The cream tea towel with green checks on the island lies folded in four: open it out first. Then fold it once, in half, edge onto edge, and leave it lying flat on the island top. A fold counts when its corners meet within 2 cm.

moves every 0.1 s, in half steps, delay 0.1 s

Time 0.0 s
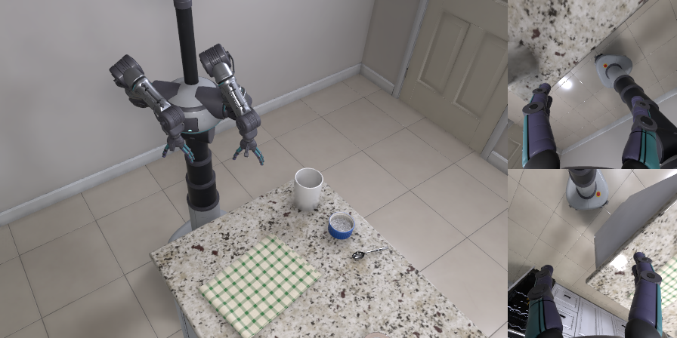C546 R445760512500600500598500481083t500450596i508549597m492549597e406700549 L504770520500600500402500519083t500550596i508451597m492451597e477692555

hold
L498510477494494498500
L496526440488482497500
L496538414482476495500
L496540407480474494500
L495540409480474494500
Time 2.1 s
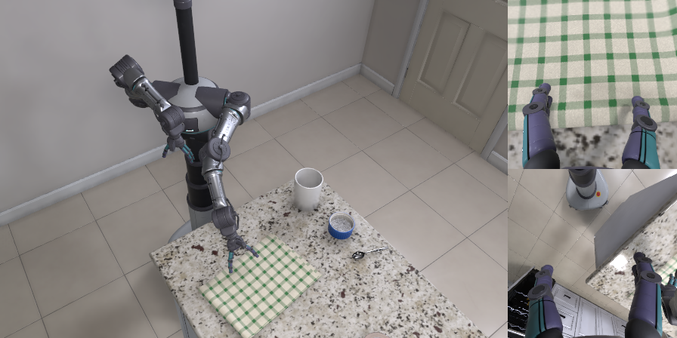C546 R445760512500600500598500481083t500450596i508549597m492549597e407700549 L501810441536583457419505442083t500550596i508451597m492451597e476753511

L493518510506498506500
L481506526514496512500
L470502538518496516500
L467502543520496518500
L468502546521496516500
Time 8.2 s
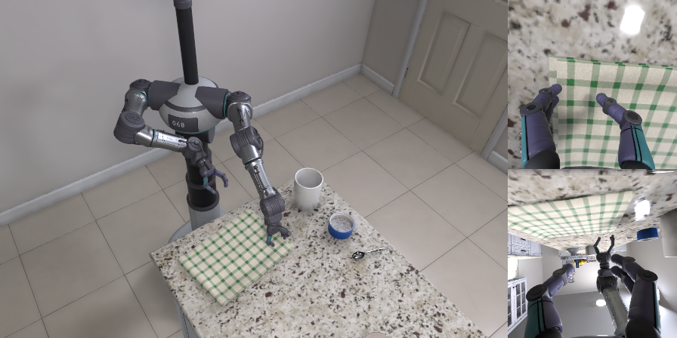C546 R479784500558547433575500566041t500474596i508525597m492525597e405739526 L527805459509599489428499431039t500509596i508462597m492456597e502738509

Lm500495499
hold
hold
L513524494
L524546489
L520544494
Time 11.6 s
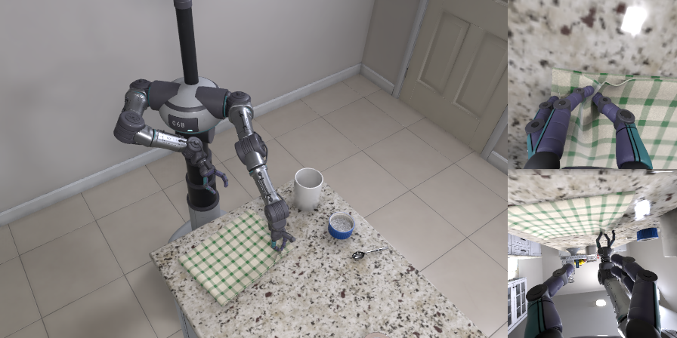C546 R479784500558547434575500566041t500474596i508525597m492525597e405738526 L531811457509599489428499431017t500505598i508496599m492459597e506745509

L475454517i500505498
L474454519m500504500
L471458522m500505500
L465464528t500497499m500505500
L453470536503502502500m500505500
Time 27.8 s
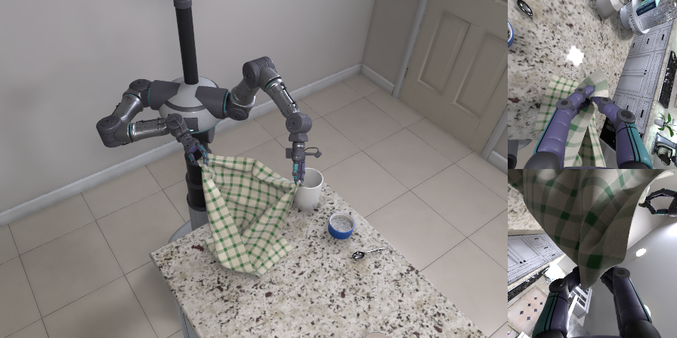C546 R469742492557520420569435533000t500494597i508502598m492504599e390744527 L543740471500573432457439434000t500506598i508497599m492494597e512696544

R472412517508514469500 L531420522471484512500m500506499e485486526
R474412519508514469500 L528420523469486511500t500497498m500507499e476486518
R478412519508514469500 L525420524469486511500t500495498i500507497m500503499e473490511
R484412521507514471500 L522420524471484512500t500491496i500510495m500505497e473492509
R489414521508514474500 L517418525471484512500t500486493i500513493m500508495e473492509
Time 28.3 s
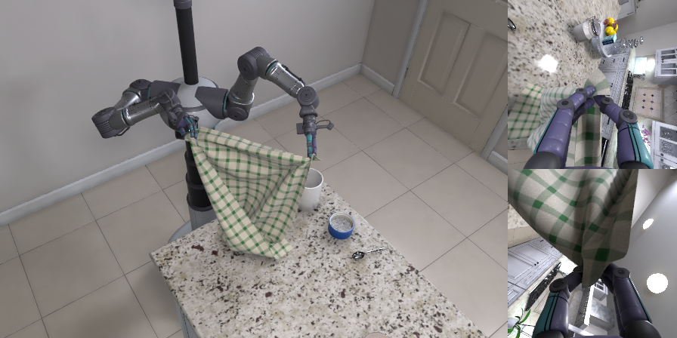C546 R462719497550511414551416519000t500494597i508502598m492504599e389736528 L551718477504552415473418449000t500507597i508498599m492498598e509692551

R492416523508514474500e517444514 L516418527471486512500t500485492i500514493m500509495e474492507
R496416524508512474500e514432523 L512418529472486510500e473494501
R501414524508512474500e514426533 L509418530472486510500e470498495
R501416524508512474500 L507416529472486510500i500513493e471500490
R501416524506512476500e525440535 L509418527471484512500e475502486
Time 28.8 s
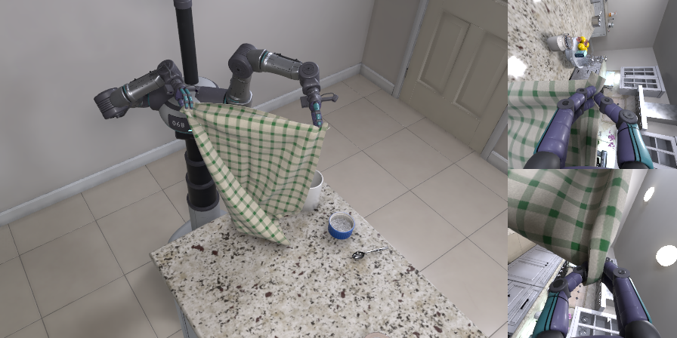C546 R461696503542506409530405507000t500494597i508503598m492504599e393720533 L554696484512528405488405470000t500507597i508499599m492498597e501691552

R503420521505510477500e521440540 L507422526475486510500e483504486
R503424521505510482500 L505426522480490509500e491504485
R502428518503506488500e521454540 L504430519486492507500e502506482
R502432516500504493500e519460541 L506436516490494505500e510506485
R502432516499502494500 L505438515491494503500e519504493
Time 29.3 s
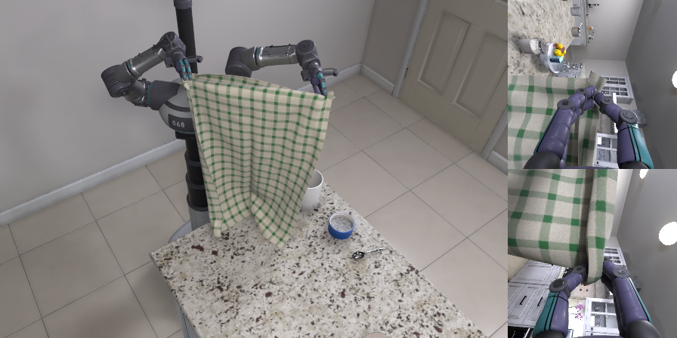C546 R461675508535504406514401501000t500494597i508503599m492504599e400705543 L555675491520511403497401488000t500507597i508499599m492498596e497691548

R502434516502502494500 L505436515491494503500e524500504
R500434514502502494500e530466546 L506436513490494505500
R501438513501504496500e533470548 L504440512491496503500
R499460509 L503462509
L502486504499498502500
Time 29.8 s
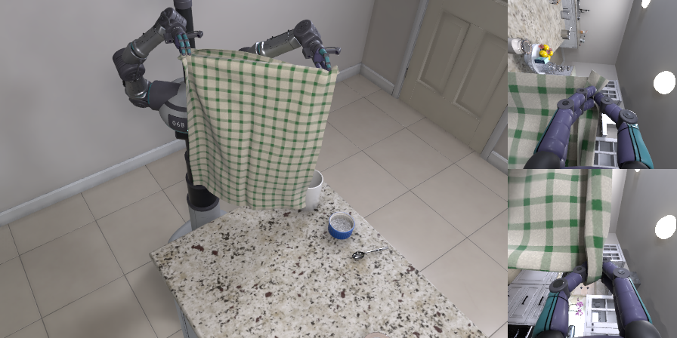C546 R462659512533504406509400500000t500494597i508503598m492504599e408697554 L556659494524504403500400496000t500507597i508499599m492498596e504692549

R498496499
hold
hold
hold
hold
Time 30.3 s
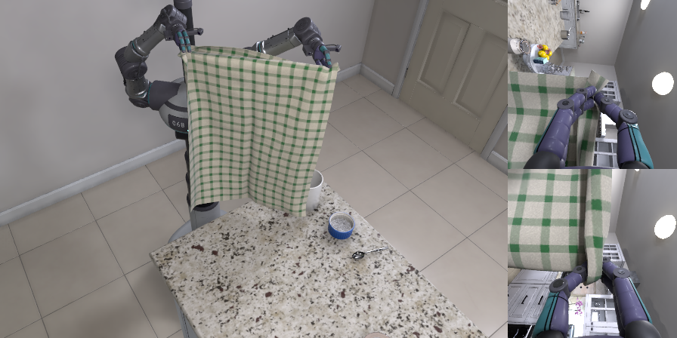C546 R462658512533503405510400500000t500494597i508503598m492504599e409696556 L556658494525504403501400496000t500507597i508499599m492498596e505692549

hold
R497500501
hold
hold
hold
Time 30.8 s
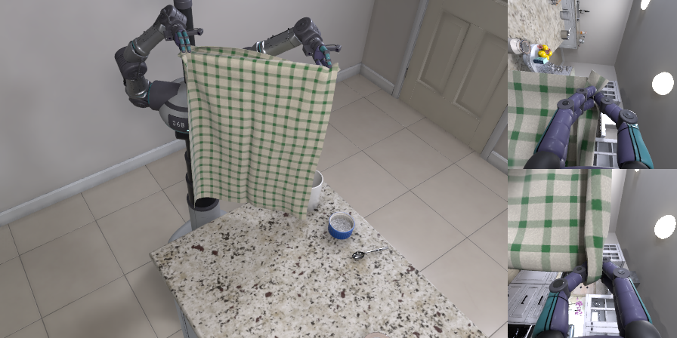C546 R462658512533503406510400500000t500494597i508503599m492504599e409696556 L556658494525504403501400496000t500507597i508499599m492498596e505692549

hold
hold
hold
hold
hold
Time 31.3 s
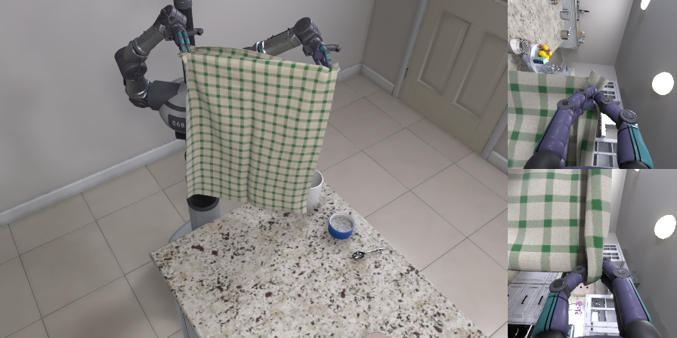C546 R462658512533503405510400500000t500494597i508503598m492504599e409696556 L556658494525504403501400496000t500507597i508499599m492498596e505692549

hold
hold
hold
hold
hold
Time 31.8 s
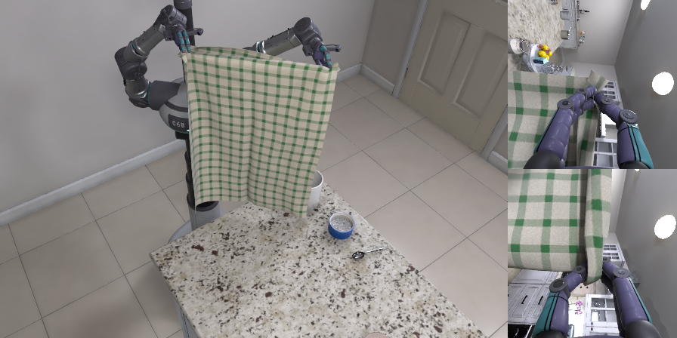C546 R462658512533503405510400500000t500494597i508503598m492504599e409696556 L556658494525504403501400496000t500507597i508499599m492498596e505692549

hold
hold
hold
hold
hold
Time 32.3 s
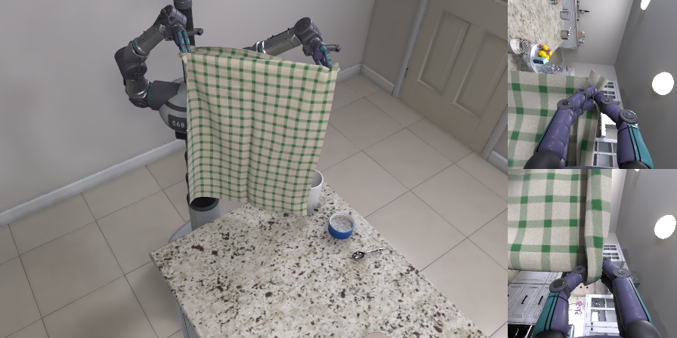C546 R462658512533503405510400500000t500494597i508503598m492504599e409696556 L556658494525504403501400496000t500507597i508499599m492498596e505692549

hold
hold
hold
hold
hold
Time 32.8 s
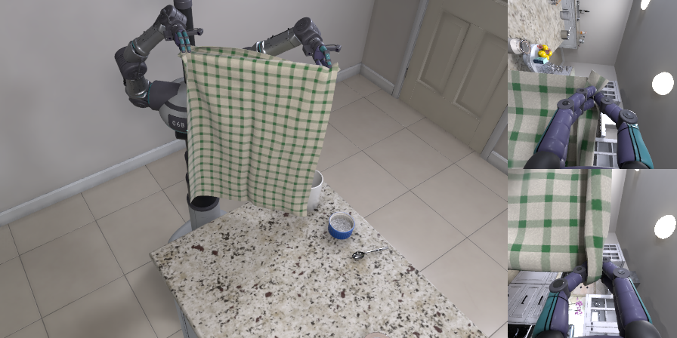C546 R462658512533503405510400500000t500494597i508503598m492504599e409696556 L556658494525504403501400496000t500507597i508499599m492498596e505692549

hold
hold
hold
hold
hold
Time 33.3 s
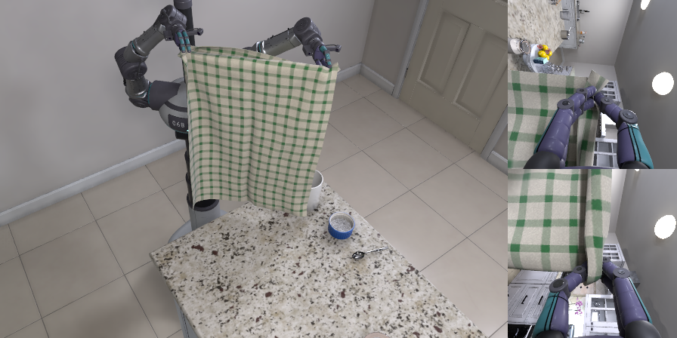C546 R462658512533503405510400500000t500494597i508503598m492504599e409696556 L556658494525504403501400496000t500507597i508499599m492498596e505692549

hold
hold
hold
hold
hold
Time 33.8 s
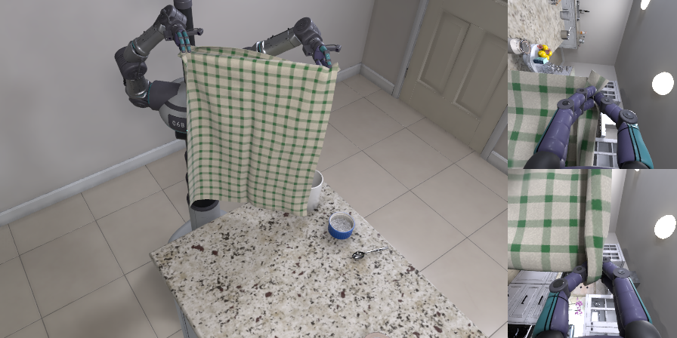C546 R462658512533503405510400500000t500494597i508503598m492504599e409696556 L556658494525504403501400496000t500507597i508499599m492498596e505692549

hold
hold
hold
hold
hold
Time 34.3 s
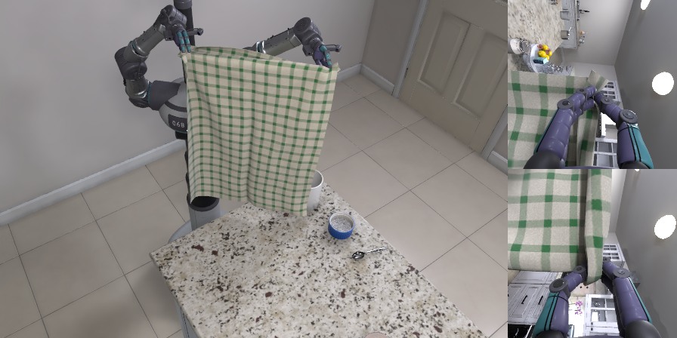C546 R462658512533503405510400500000t500494597i508503598m492504599e409696556 L556658494525504403501400496000t500507597i508499599m492498596e505692549

hold
hold
hold
hold
hold
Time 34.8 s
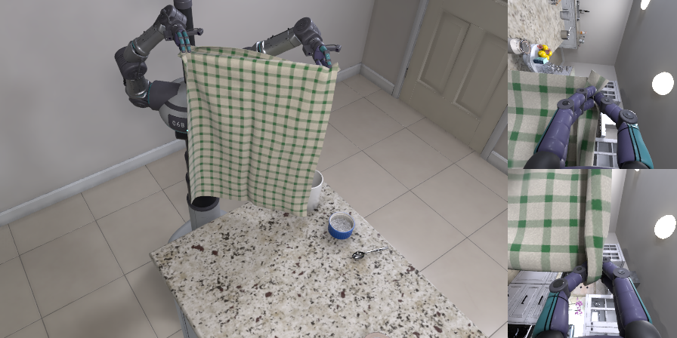C546 R462658512533503405510400500000t500494597i508503598m492504599e409696556 L556658494525504403501400496000t500507597i508499599m492498596e505692549

hold
hold
hold
hold
hold
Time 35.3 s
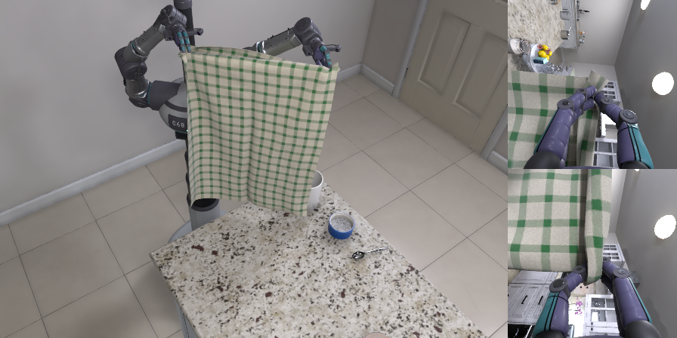C546 R462658512533503405510400500000t500494597i508503598m492504599e409696556 L556658494525504403501400496000t500507597i508499599m492498596e505692549

hold
hold
hold
hold
hold
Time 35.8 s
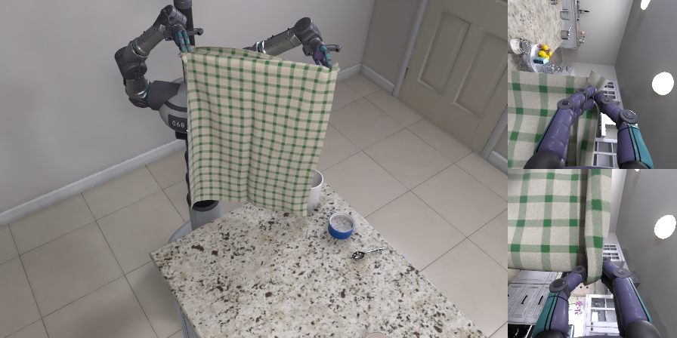C546 R462658512533503405510400500000t500494597i508503598m492504599e409696556 L556658494525504403501400496000t500507597i508499599m492498596e505692549

hold
R499506509 L505506508
R501512517 L506512516
R501514520 L504514519
R502514516 L502514516500498500500
R499514504500502500500 L502516504e485500490
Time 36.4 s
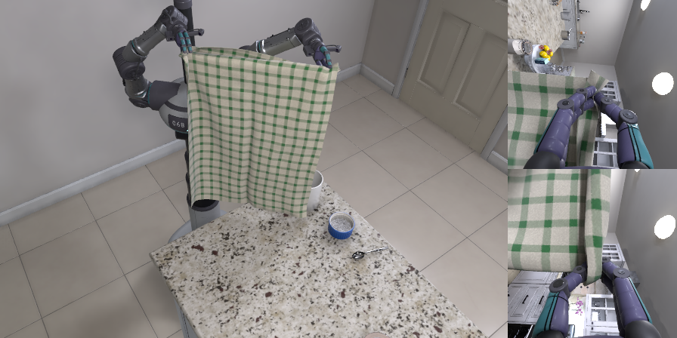C546 R463660515533503405510400500000t500494597i508503599m492504599e407696556 L557660497524504403501400496000t500507597i508499599m492498596e503691550

R496514488 L500516488500498500500e487504480
R493516467 L496516466e489508473
R489518447 L489518447e489512469
R484524430 L487524429
R483532417500502500500e489530459 L485532416500498500500
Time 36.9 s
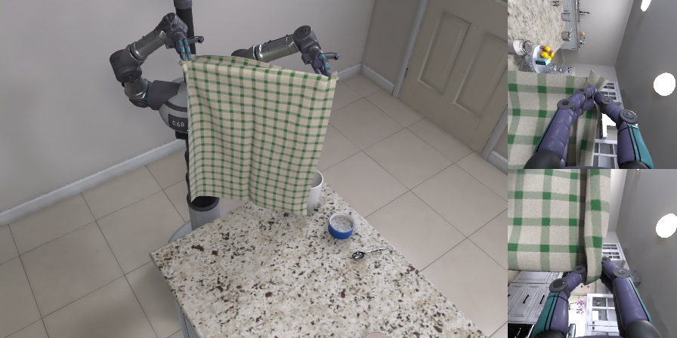C546 R462664510532503405509400500000t500494597i508503598m492504599e405698552 L555664492526503403501400497000t500507597i508499599m492498596e500693545

R481540409e486536455 L484540411
R480548406e485538457 L484548408
R480558406499502502500e484542459 L483556405500498500500
R481562409e486544460 L482560410
R484554425e490538467 L486554426
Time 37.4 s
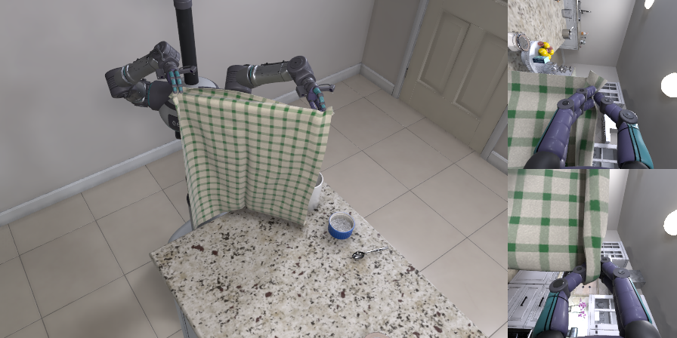C546 R457675486530503405510400500000t500494597i508503598m492504599e402707541 L551675468527503404500400497000t500507597i508499599m492498596e496699533

R487544444e494530477 L490544446
R489538455e496526481 L492536457
R489538455e496526481 L493536455
R487552439e498534477 L489550440500498500500
R484568425e502544475 L486566426
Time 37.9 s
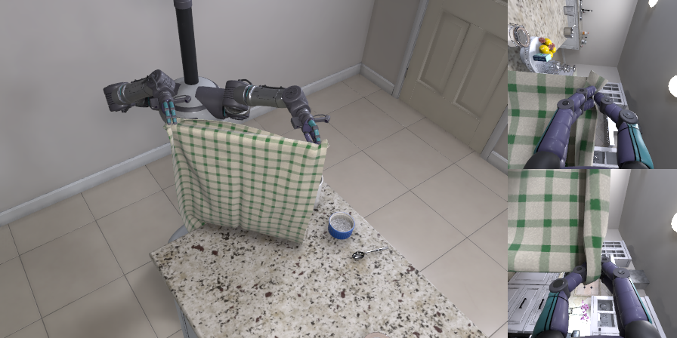C546 R454687470530503405510400500000t500494597i508503598m492504599e400715535 L548688452527503404501400497000t500507597i508499599m492498596e495706525

R483578420e505548474 L486576422
R484582422499502502500e511548476 L487578425
R485582428e516548479 L487578429500498500500
R486584434e519548482 L488580435
R487586439e523548484 L490584439
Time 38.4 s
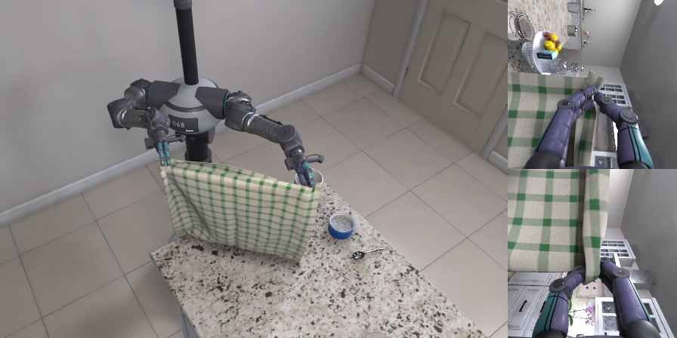C546 R450707450529503404510401500000t500494597i508503598m492504599e403727529 L544707432528504404501400497000t500507597i508499599m492498596e498719515

R487586446502502501500 L490584446
R490574460 L494570462499498502500
R493558474 L496554476
R493550481 L498546482
R495552482 L497550483e551546502
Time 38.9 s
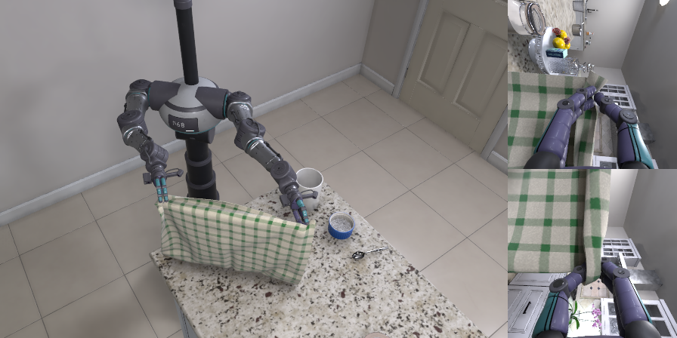C546 R448727437528504404511401499000t500494597i508503598m492504599e409737526 L542727420529504404501400497000t500507597i508499599m492498596e506734510

R498566484 L497562486e539550502
R499570490 L500560493e514538500
R496544495 L499540497e501520498
Le498502499
R499502502
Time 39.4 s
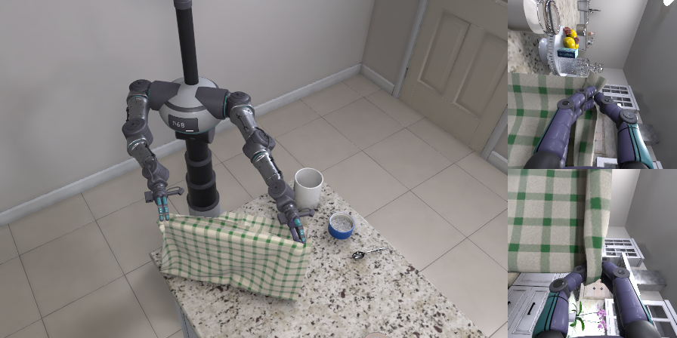C546 R447741434528504404511401499000t500494597i508503598m492504599e411745525 L541742416529504404501400497000t500507597i508499599m492498596e513744510

hold
hold
hold
hold
hold
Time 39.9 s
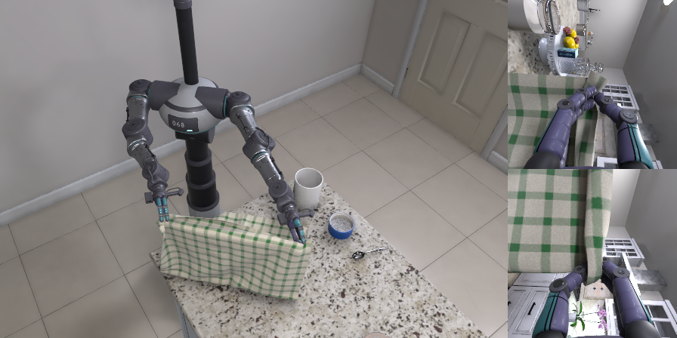C546 R447742434528504404511401499000t500494597i508503598m492504599e411746525 L541742416529503404501400497000t500507597i508499599m492498596e513744510

hold
hold
hold
hold
hold
hold
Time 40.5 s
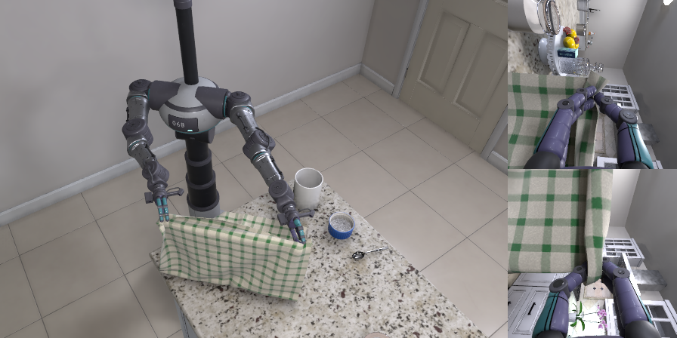C546 R447742434528504404511401499000t500494597i508503598m492504599e411746525 L541742416529503404501400497000t500507597i508499599m492498596e513744510

hold
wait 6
R487522498502496501500 L489522498506500499500e483498496
R475546498503492502500 L479546496512502500500e462498489
R474558500511488505500 L475556498514504500500e454498489
R479560503521488509500 L479554503516504498500
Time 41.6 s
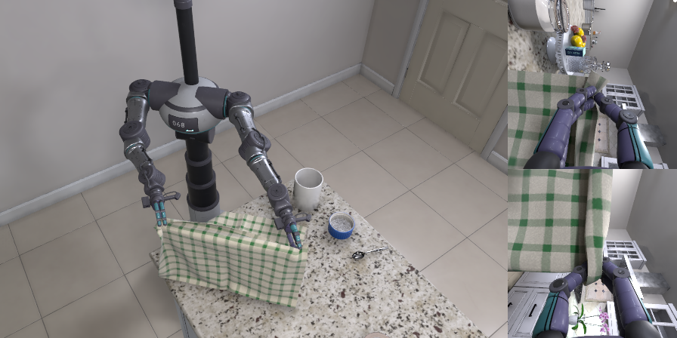C546 R444748434532506405512401498000t500494597i508503599m492504599e408748525 L538748415528509404502400491000t500507597i508499599m492498596e509744509

R485560512527488510500 L488558511520504499500
R490560522528488511500 L496562524526506500500
R494564534527490510500 L499562538531508501500
R501564546521496509500 L504560548531508501500
R507558555514498507500 L509558556533508500500e466488501
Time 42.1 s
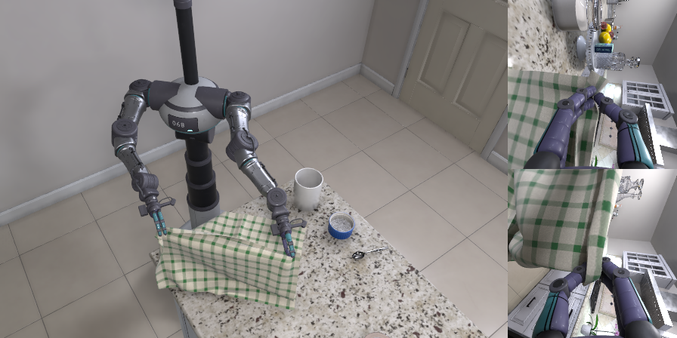C546 R442765439539530413522405477000t500494597i508503599m492503599e400746525 L536765421523530407500405470000t500507597i508499599m492498596e499743508

R511552560511500505500 L512558563536508500500
R512550563511500505500 L514558566538508501500
R511546564511500505500 L515556569539508502500
R511542564511500505500 L515552569540510500500
R512536563511500505500 L513548568540510500500
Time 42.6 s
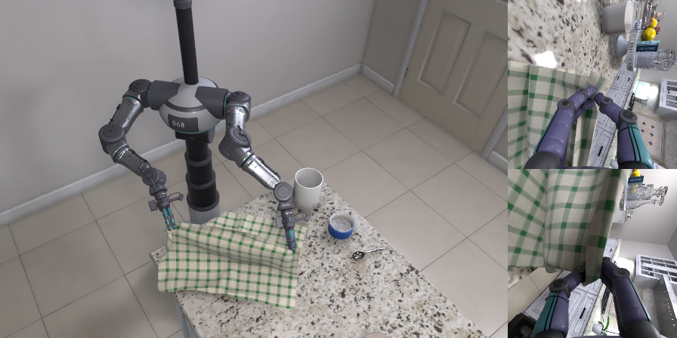C546 R445778455537541417526409467000t500494597i508503599m492503598e388753527 L539781438516558421497420440000t500507597i508499599m492498596e493740508

R512532558511500505500 L514546566538510501500e500504500
R512528558511500505500e488500504 L513542564538508501500
R512524555511500505500e491500503 L512538563540508500500
R511520553511498505500 L512534558538508501500
R510518550511498505500 L511530553535508501500
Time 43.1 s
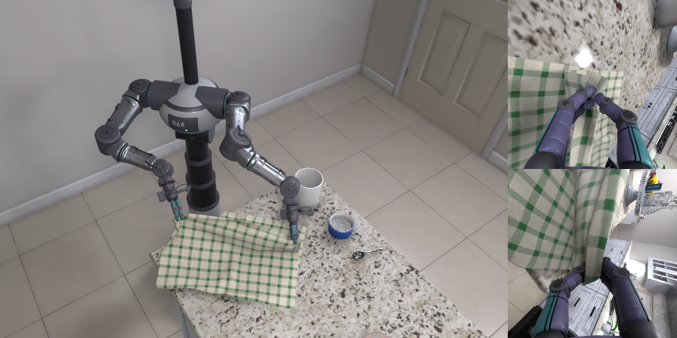C546 R448786470535550421530414458000t500494597i508503599m492503598e384756529 L542793455510583445491446417000t500507597i508499599m492498596e494740508

R510516547513500506500 L510526547533508500500
R509512542513500506500 L509520542532508499500
R508508536511500505500 L508516536529508500500
R506504528509500504500 L506512528523506501500
R503502514505500503500 L503506514514502500500
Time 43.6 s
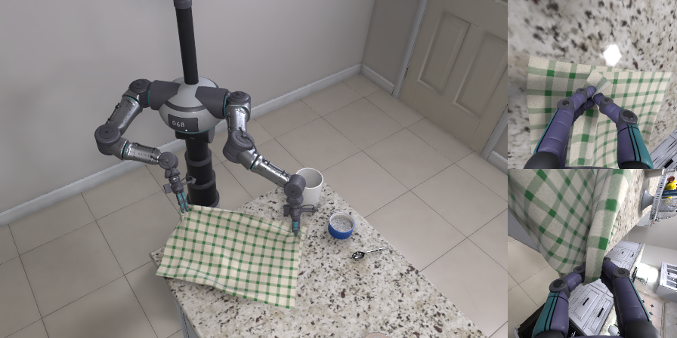C546 R451790481533560427534421450000t500494597i508503599m492503598e384755529 L545800467507595470484471406000t500507597i508499599m492498597e496742508

hold
L500498500500500500500
hold
hold
hold
R498514511503500502500 L503518509512502503500
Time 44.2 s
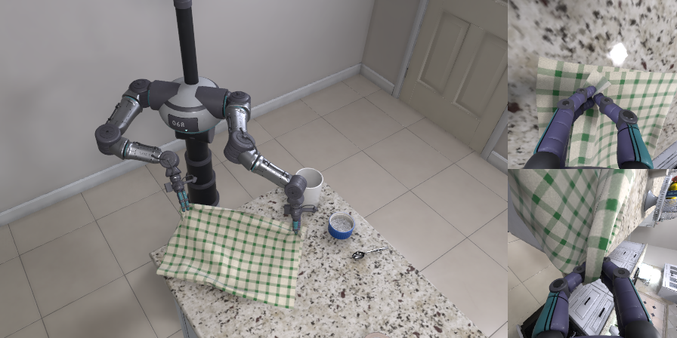C546 R451790482532562428535422448000t500494597i508503599m492503598e384755528 L545800468507596473484475405000t500507597i508499599m492498597e497743508

R496528521506500502500 L508534517526502508500
R495536523508500503500 L510540518531502508500
R496536521508500503500 L508538517529502507500
R498532518508500503500 L506534513521500504500
R498528513507500504500 L506528509515500503500
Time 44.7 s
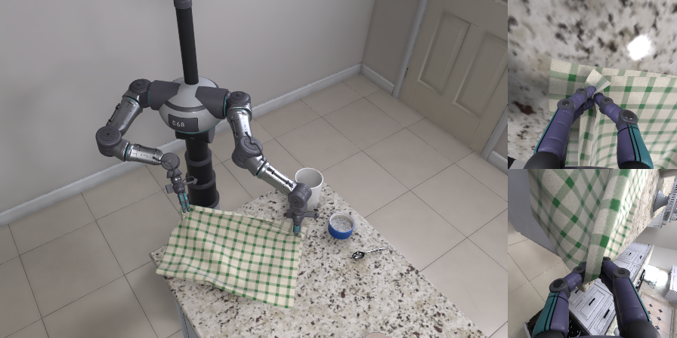C546 R450797487531566431536425445000t500494597i508504599m492503598e384758529 L546808472501600493483493402000t500507597i508499599m492498597e504750508

R496524509505500503500 L505522503
R497518505503500502500 L503518499
R496510502 L502510501
L502506501
hold
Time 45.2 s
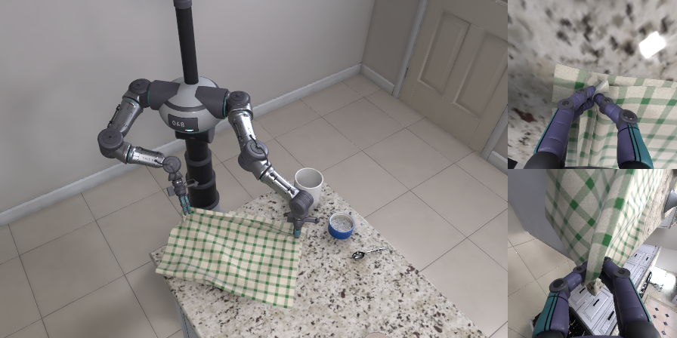C546 R450803489529569434538428442000t500494597i508504599m492503598e385760529 L547813473500600500483500402000t500507597i508499599m492498596e508754509

hold
hold
R500506500 L503498499
R503512499 L504492501
R506512499 L510492499
R506510499 L514496497
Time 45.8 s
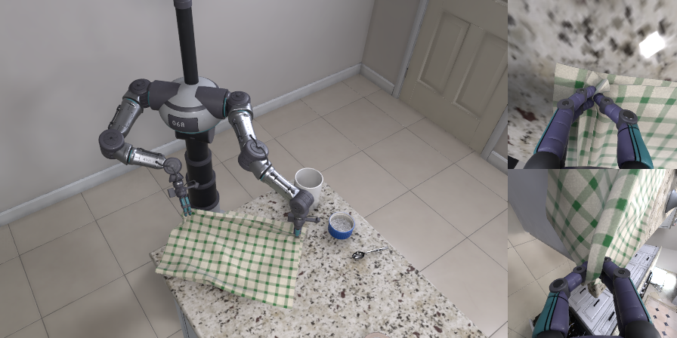C546 R451805489529569434538428442000t500494597i508504599m492503598e386761529 L547812473500600500483500401000t500507597i508499599m492498597e508754509

R503510499 L511506498
R500510500 L506514499
R497508501 L502510501
L502506501
R498500499
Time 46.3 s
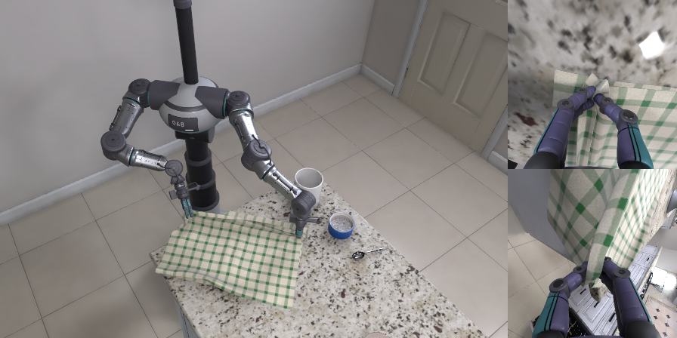C546 R452808489530569434538428442000t500494597i508504599m492503598e387763529 L549813472500600500483500402000t500507597i508499599m492498596e511755510

hold
Li500499499m500497500
Li500496500
Lm500493502
Li500495501m500492503
Li500494501m500492502
Li500493502m500492502
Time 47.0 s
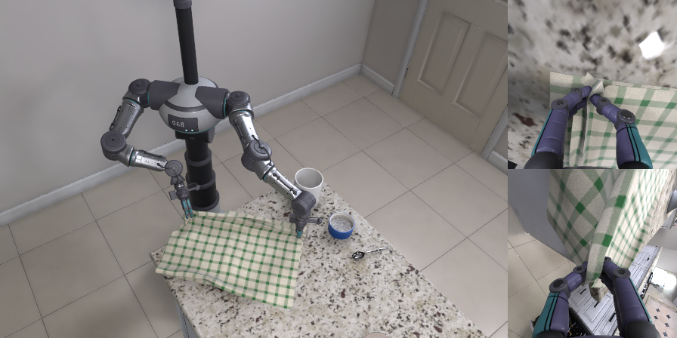C546 R451808488529569434538428442000t500494597i508504599m492503598e387763529 L549813472500600500483500402000t500502595i508494598m492489598e511755510

Li500493501m500492501
Li500493502m500492502
Li500492501m500492501
Li500492501m500492501
Li500492501m500492501
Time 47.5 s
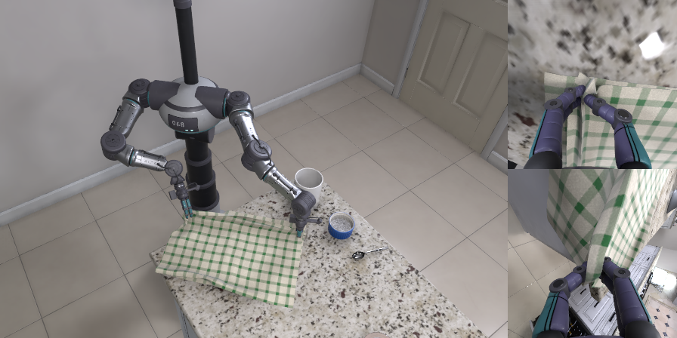C546 R451808488529569434538428442000t500494597i508504599m492503598e387763529 L549813472500600500483500401000t500496592i508487599m492484599e511755510

Li500492501m500491501
Li500492501
Li500492501m500492500
Li500491500m500492500
Li500491501m500492500
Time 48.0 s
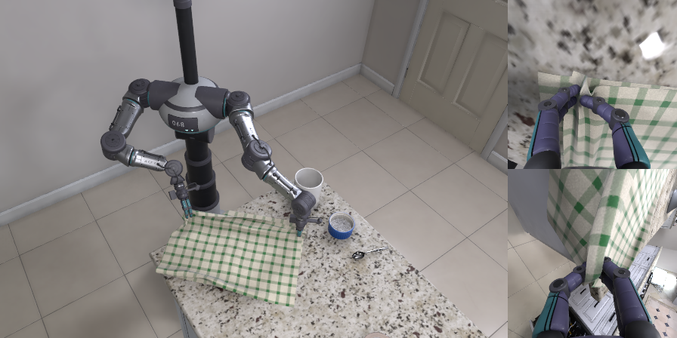C546 R451808488529569434538428442000t500494597i508504599m492503598e387763529 L549813472500600500483500401003t500493590i508481599m492477599e511755510

Lm500491500
Li500491500m500492500
Lm500492499
Li500492500m500492499
Li500491500m500492499
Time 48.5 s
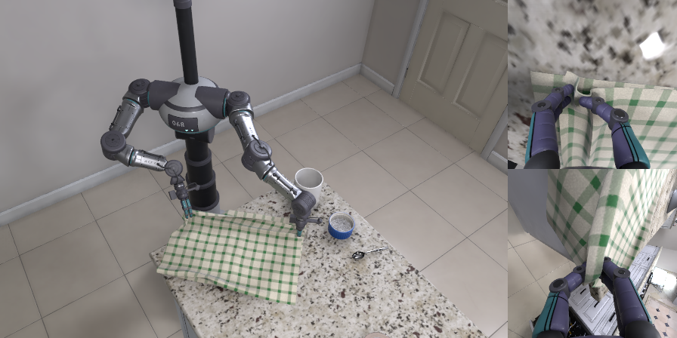C546 R451808488529569434538428442000t500494597i508504599m492503598e387763529 L549813472500600500483500401009t500492589i508474599m492470599e511755510

Li500491500m500492499
Lm500493499
Li500492499m500494498
Li500493499m500496499
Li500493499
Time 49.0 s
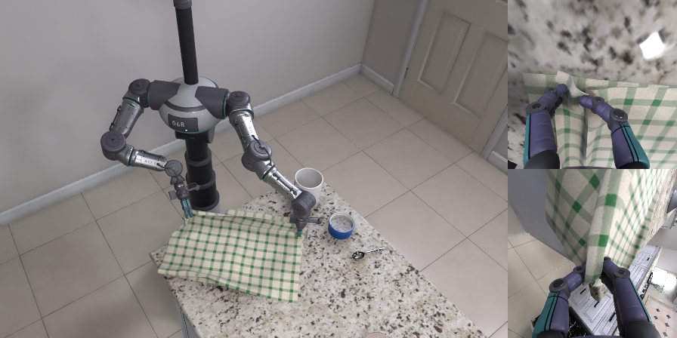C546 R451808488529569434538428442000t500494597i508504599m492503598e387763529 L549813472500600500483500401017t500492590i508467598m492461597e511755510

Li500494499
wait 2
L500500500t500502501i500502500m500505500
R501500503 L499492502500500500500t500523507i500515499m500519499
R499502504 L497482501t500537507i500514499m500518499
R499502504 L497476501t500536505i500505500m500505500e489492495
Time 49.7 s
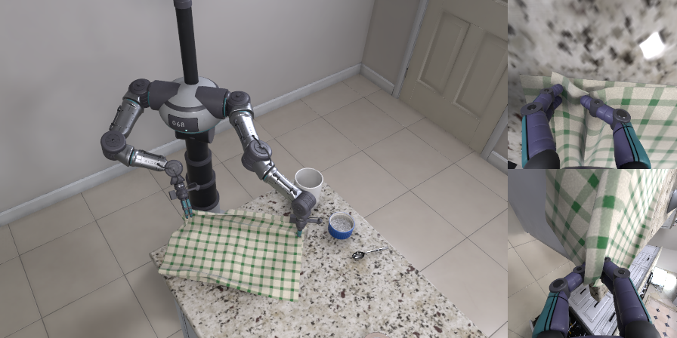C546 R451808488529569434538428442000t500494597i508503599m492503598e387763529 L549813473500600500483500401020t500497591i508466597m492465597e511755510

R501502506 L497476501503500499500i500496500m500496500
R501502506 L499486502t500511499i500494500m500493500
R502502504 L501494503m500496500
R501502503
R499502504
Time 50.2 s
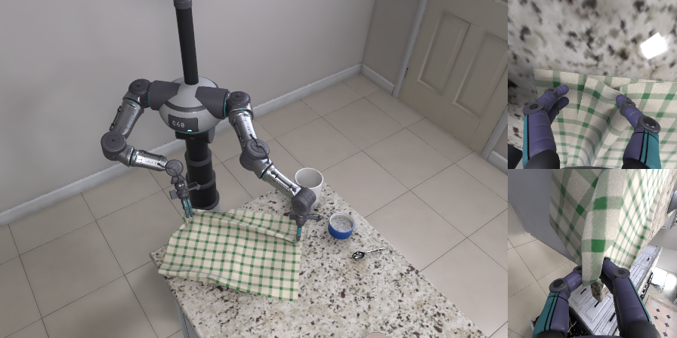C546 R452808490529569434538428442000t500494597i508503599m492503599e387764529 L548808473500600502483502401052t500532596i508469597m492469596e509753509

R499502504 Li500499500
R501502506
R501502506 L500504500
R501504506 L500510500
R501504506 L500516500
